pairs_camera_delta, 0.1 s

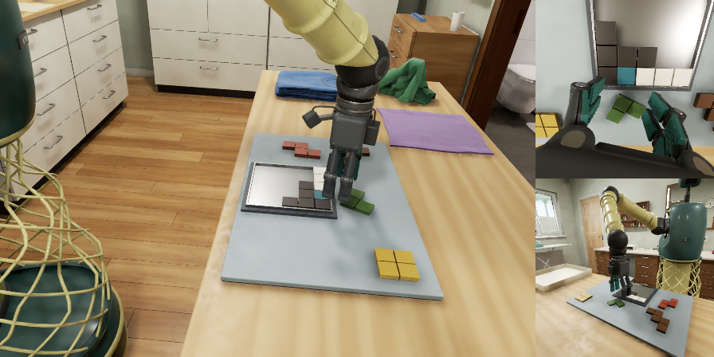R 141 6 784, -5 85 53, 34 -48 81, 72. Camera 1292, 5 -85 -53

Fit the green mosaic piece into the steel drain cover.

position x=+39 y=+14 z=+5 rotation rx=-0.8 ry=+8.2 rz=+4.7 grip=+1
